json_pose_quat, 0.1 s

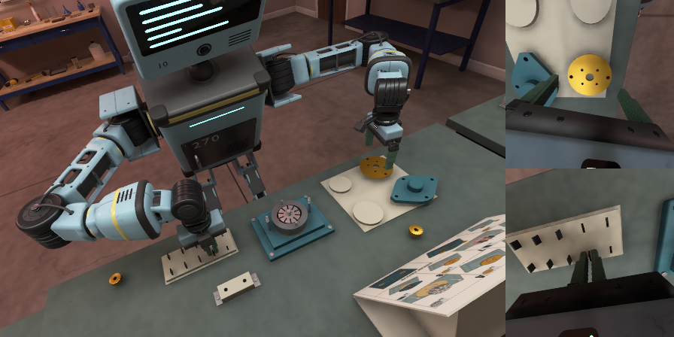R 426 -154 33, 0 0 -100, 0 100 0, 8. L 384 421 78, 0 0 -100, -98 22 0, 110. Base. Camera 883 -104 676, -72 18 -67, 37 91 -16
{"right": {"position": [0.426, -0.154, 0.033], "rotation": [0.002, -0.001, -1.000, 0.000], "gripper": 0.008}, "left": {"position": [0.384, 0.421, 0.078], "rotation": [0.000, -0.626, 0.780, -0.001], "gripper": 0.110}, "base": [0.000, 0.000, 0.000]}

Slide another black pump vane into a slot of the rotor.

{"right": {"position": [0.426, -0.154, 0.034], "gripper": 0.000}}
